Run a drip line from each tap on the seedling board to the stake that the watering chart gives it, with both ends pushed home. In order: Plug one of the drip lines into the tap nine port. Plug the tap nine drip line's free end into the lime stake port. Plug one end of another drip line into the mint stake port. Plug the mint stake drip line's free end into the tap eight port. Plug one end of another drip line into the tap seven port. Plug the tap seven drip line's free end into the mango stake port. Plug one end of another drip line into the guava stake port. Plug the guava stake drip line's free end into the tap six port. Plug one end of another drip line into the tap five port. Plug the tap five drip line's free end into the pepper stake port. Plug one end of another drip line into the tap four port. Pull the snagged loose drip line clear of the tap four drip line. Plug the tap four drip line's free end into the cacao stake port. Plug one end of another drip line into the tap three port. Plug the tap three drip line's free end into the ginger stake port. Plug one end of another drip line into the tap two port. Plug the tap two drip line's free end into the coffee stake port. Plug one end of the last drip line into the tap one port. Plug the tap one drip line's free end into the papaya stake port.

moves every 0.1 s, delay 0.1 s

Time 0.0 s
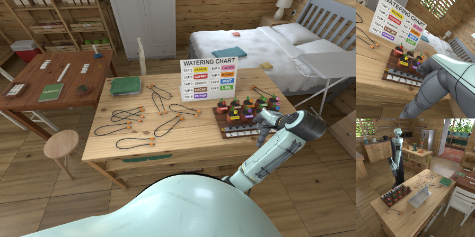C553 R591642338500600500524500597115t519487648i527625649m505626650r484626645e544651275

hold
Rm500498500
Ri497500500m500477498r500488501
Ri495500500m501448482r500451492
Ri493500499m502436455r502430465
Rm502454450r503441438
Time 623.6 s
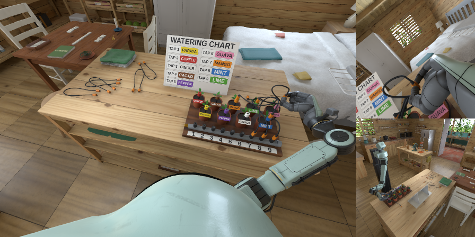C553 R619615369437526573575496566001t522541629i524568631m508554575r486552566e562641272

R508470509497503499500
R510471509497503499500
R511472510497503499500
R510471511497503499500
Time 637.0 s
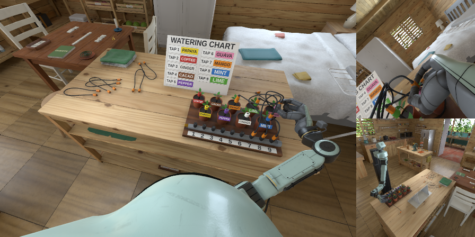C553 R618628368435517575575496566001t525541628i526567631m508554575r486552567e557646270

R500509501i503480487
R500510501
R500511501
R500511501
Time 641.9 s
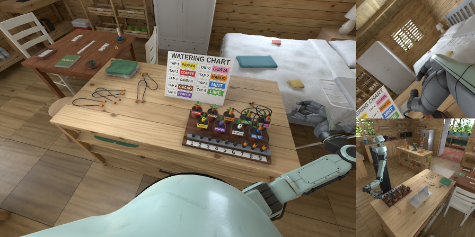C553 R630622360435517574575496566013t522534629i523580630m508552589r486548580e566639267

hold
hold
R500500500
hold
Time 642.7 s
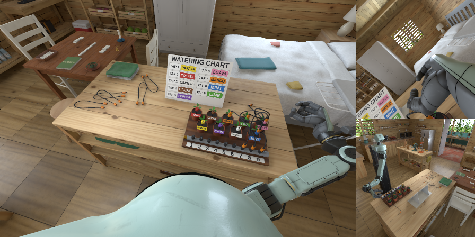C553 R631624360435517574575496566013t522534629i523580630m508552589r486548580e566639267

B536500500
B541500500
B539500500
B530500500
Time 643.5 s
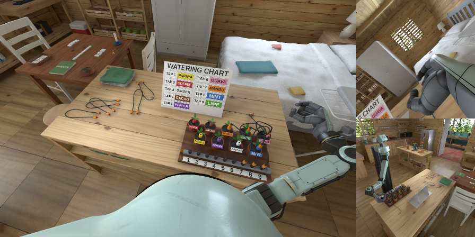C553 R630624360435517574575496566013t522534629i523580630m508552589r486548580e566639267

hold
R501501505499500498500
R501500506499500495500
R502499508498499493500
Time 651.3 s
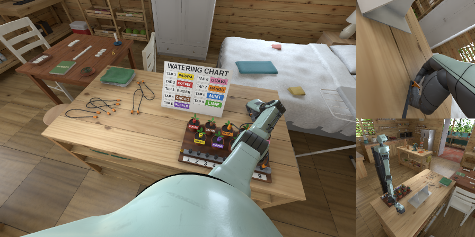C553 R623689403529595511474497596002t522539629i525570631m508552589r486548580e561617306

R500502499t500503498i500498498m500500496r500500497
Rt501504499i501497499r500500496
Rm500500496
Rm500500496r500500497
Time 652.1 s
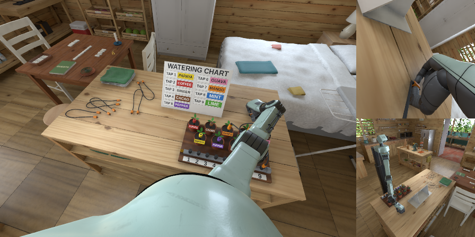C553 R623689403529595511474497596002t522540629i524569630m508553582r486549573e561617306

R500495500m500500502
R500493500t500504498i501496498m500500501
R500490501t500505498i501496498m500500499r500500499
R500489501t500505498i501495498m500501497r500501497
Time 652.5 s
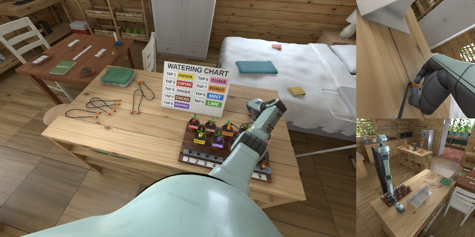C553 R623687402529595511474497596000t523541628i525568630m508552583r486549574e560619305

R500492500t501506498m500500497
R500497500i501494497m500500497r500501497
R500499500t501507497i501493496m500500497r500501497
hold
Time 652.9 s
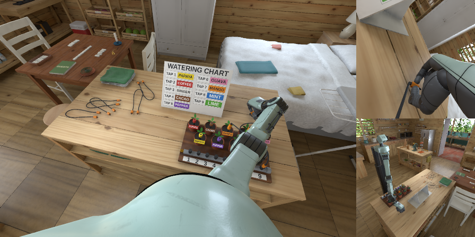C553 R623684403529595511474497596000t523541628i525568631m508553580r486551571e560619305

Rm500501497r500501498
hold
R500501500t500506498i501494498
R500503500t500505498i501495498r500500499
R500504500t500504498
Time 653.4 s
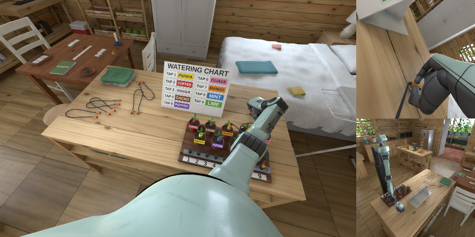C553 R623685403529595511473497596000t523541629i524568631m508554576r486552568e560619305

R500505500i501496498
R500506500t500503499m500500501r500500501
R499506500m500500502r500499502
R499504500i500497498m500499503r500499503
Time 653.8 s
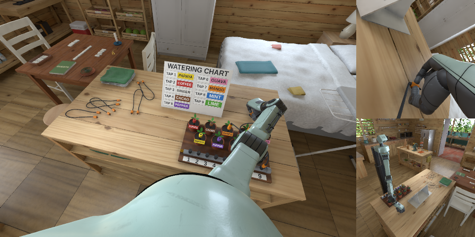C553 R623687403529595511474497596001t522541629i525568631m508554577r486552568e560618306

R500503500
Rt501503499m500500502
R500502500i501496498
Rt501504499m500500499
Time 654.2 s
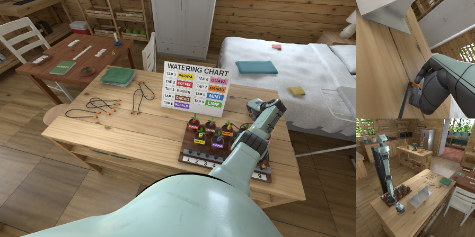C553 R623688403529595511474497596000t522541629i524568631m508553579r486551570e560618306

Ri501495498m500500498r500500499
Rt501505498m500500497r500501498
Ri501494497m500501498
Rr500501498
R499503500
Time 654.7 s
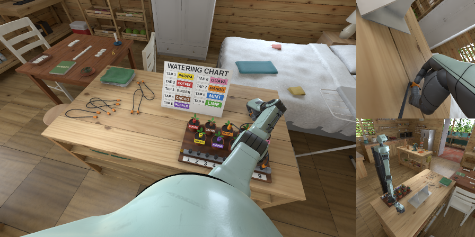C553 R623688403529595511474497596000t522541629i525568631m508554577r486552569e560618306

Rm500500499
hold
hold
hold
hold
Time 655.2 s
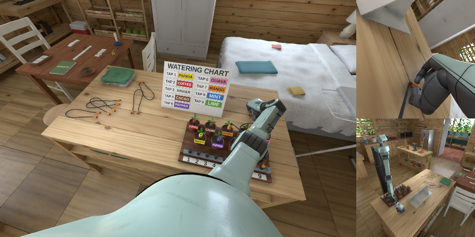C553 R623688403529595511474497596001t522541629i525568631m508554576r486552567e560618306

hold
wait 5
R499504500t502504499i501495498
Ri501496498
R499504499t501503499m500500501r500499501
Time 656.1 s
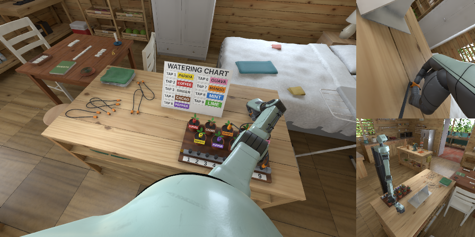C553 R623688403529595511474497596001t522541629i525568631m508554576r486552567e560618306

Rt501503499i500497498m500500502r500499502
R499505500m500499503
Ri500497499m500499503r500499502
Rm500499503r500499502
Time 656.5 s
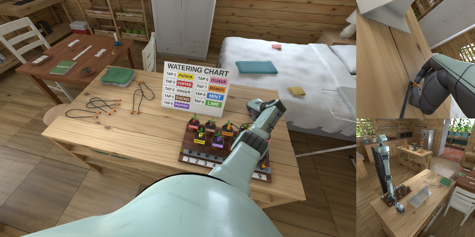C553 R623688403529595511474497596001t522541629i524568630m508553578r486551569e561617306

R498504499t501503499r500499502
hold
R499505499m500500501r500500501
Rr500500501
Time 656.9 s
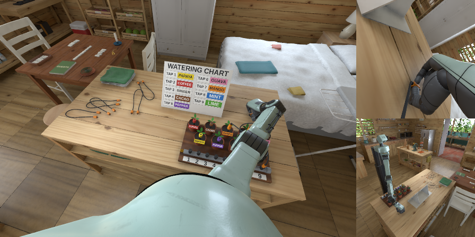C553 R623689403529595511473497596001t522541629i524569631m508553580r486550571e561618306

R499504500m500500501
hold
Rt501503500
hold
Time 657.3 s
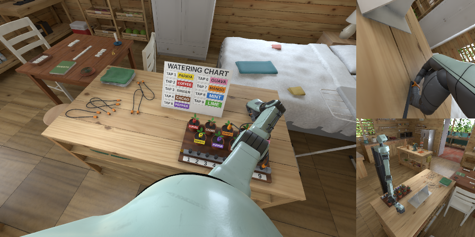C553 R623689403529595511473497596001t522540629i524568631m508553581r486550572e561617306

hold
R499505500i500497499m500500501r500500501
R500506500t501502499
R499507499i500498499m500500501
Rm500500501r500500501
hold
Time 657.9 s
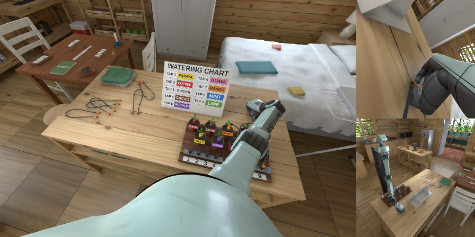C553 R623689403529595511474497596001t522540628i524568630m508552582r486550573e561617307

R499507499t501502500m500500501
Ri500498500m500500501r500499501
R499508499
hold
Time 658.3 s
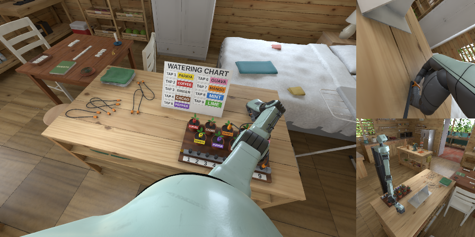C553 R623689403529595511474497596001t522540628i524568630m508552583r486549574e561617307

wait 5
Rt501505499i501496499m500500501
R499507499
R499506499
Rm500500499
R499505500i500495498r500501499
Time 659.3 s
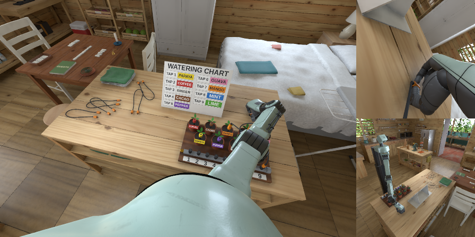C553 R623689403529595511474497596001t522541628i525568630m508552584r486549575e561617307

Rt501506499i500494498m500500498r500501498
hold
Rt502507498i501493497m500501498r500500498
hold
Rt502509497m500501497r500501498
Ri501492496r500501498
R499504499t502510497i502491496
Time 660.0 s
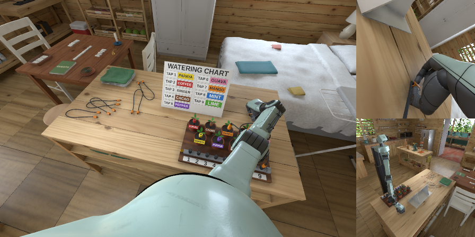C553 R623689403529595511474497596001t522540628i524568630m508553581r486550571e561617307

R499502499
R500499500t502511496i502490495
R500495500t502511495m500500499
R500491500i501489494r500500499
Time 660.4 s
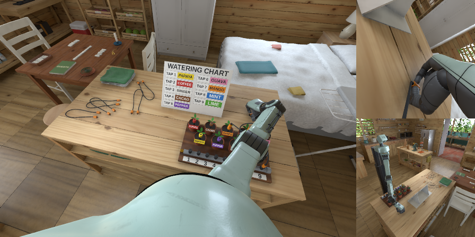C553 R623689403529595511473497596001t522541629i525568631m508554579r486551570e561617306

R500489500t502509496i502490495m500500498r500501498
R500490500t501506498i501493497m500500498
hold
Rm500500499r500500499
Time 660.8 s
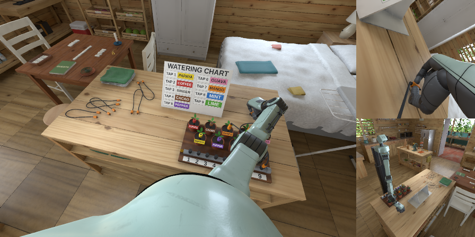C553 R623685403529595511474497596000t523541629i525568631m508554577r486551568e560619305

Rt501506497
hold
R500500500
R500502501
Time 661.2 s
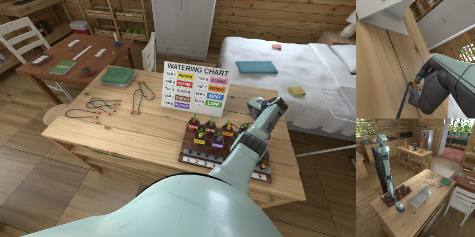C553 R623685403529595511474497596001t523541629i524568631m509554576r486551567e560619305

R500504501
R500506500
R500506500
R500505500
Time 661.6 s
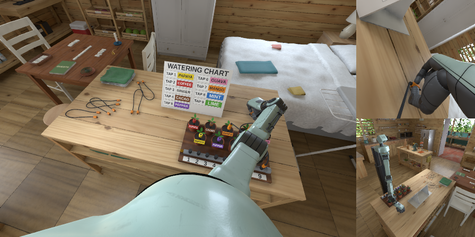C553 R623686403529595511473497596001t523541629i524568631m509554576r486551567e560618306

R499503499
R499502499
hold
hold
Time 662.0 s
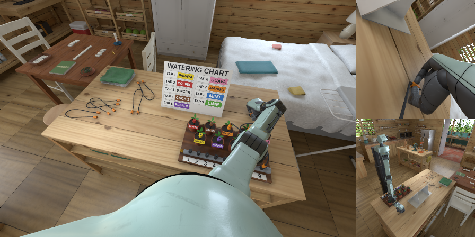C553 R623688403529595511473497596001t523541629i524568631m509554576r486551567e560618306

Rt501505498i501495497
Rt500502499i500498499
Rt500499500i500501500
hold
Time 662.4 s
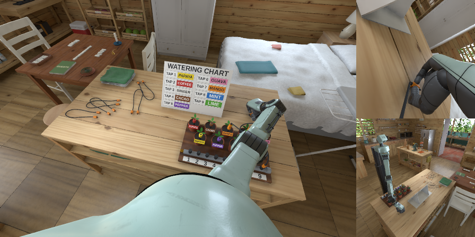C553 R623688403529595511473497596001t523541629i524568631m509554576r486551567e560618306

Rt500499500i500501500
Rt500499500i500501500
Rt500497500i499503500
Rt500494500i499508500m500499504r500499503
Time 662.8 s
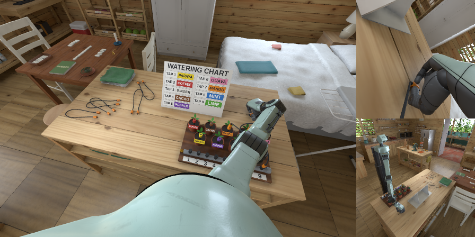C553 R623688403529595511473497596003t523540629i524569631m509554576r486551567e560618306

Rt500494500i499508499m500500507r500497507
Rt500497499m500500507r500497508
Rm499500507r500499507
Rm499499506r500500505
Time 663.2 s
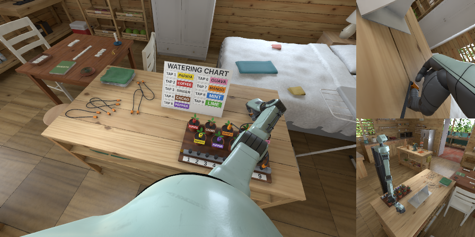C553 R623688403529595511473497596012t523534629i523578631m509553583r486549574e560618306

hold
Rr500500502
Rm500500501
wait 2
R500501499
R500502498
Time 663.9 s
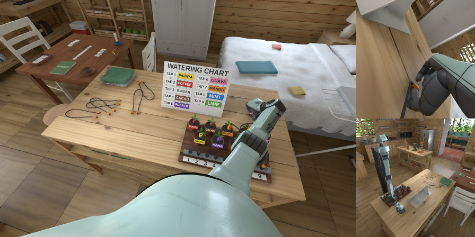C553 R623688403529595511473497596012t523534628i523578630m508552589r486549579e560618306

R500502497
R501501497
R501501496
R501501496
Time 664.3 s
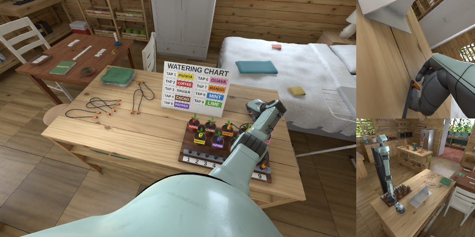C553 R623689402529595511473497596012t523534628i523578630m508552589r486549579e560619305

R501502496
R501501496
R500501496
hold
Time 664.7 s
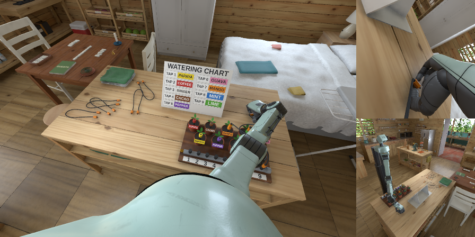C553 R623689400529595511473497596012t523534628i523579630m508552589r486549579e560621304

R501500499
hold
hold
hold
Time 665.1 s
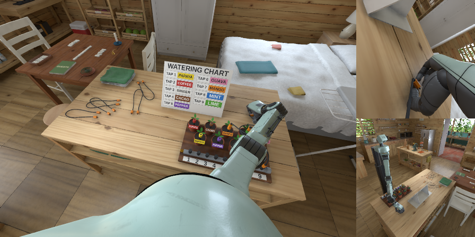C553 R623689399529595511473497596012t523534628i523579630m508552589r486549579e560622303

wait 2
R500501500
R500502500
R500502500
hold
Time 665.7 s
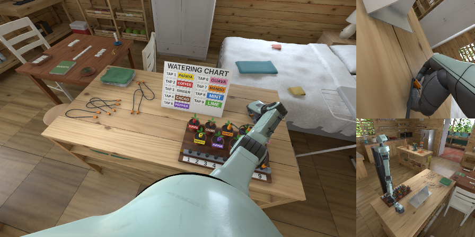C553 R624689399529595511474497596012t523534628i523578630m508552589r486549579e560622303

Rt500501501
hold
Rt499501501
Ri500499501
hold
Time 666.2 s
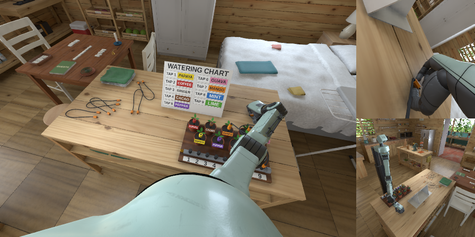C553 R624689399529595511474497596010t522535629i523578630m508552589r486549579e560621303

Rt500499501
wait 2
Rt500502500i500496500
Rt501504500i501495500
Ri501495500
Rt500503500i500495500
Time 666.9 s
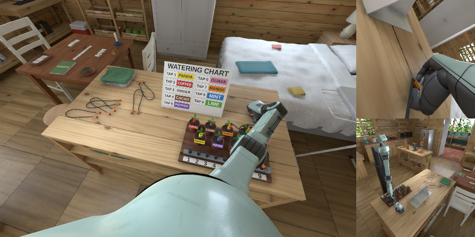C553 R624689400529595511474497596007t522537629i524575631m508552589r486549579e560621303

R499501499i500495500
Rt500497500i500499500
R500502500t500500499i500499499r500500499
Rt501501498i501498498m500500497r500500497
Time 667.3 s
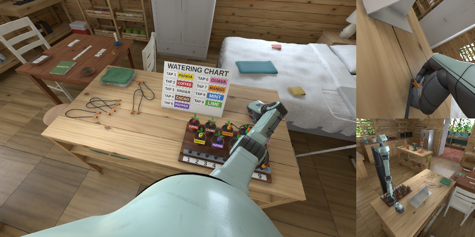C553 R623689399529595511474497596004t522538629i524571631m508552589r486549579e560622303

Rt501503499i501497499m500500496r500500496
hold
Ri500497500m500500496r500500497
Rt500503499r500501497
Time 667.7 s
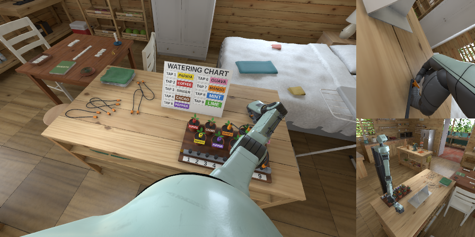C553 R623689399529595511474497596003t522539628i525570630m508552585r486549576e560621303

Rm500501497
R500500500i500497499m500501500
R500498500t500503499m500500501r500500501
R500495500m500500502r500500502
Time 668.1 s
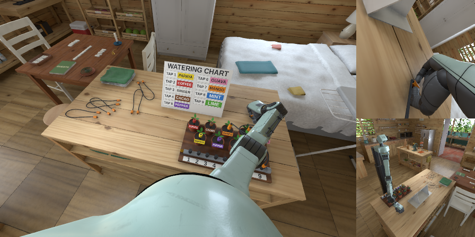C553 R623689399529595511474497596003t522539628i524570630m508553582r486550573e560622303

R500492500t501504499i501497499
R500490500i501496499m500500499r500500499
R500489499t501504499m500500498r500500498
R501492499t500505499i500495498m500500497r500501497
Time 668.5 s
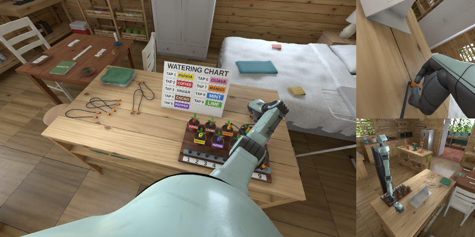C553 R623686399529595511473497596001t523541628i525569630m508553583r486550574e559622303

R500497500t500506498i501494497m500500497r500501497
Rt500507498i501493497m500500497r500501497
Rt501507497m500501497r500501497
R500499500i501492496m500501497
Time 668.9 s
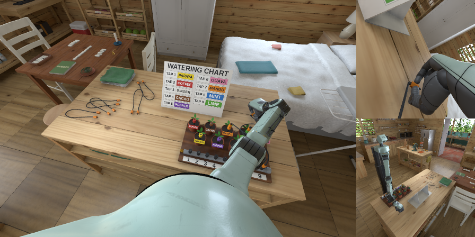C553 R623684399529595511473497596000t522541628i525568631m508553579r486551570e559623303

R500497500501501500500t501508497r500501498
R499495499501503499500
R498491498502505499500
R497486498503506498500
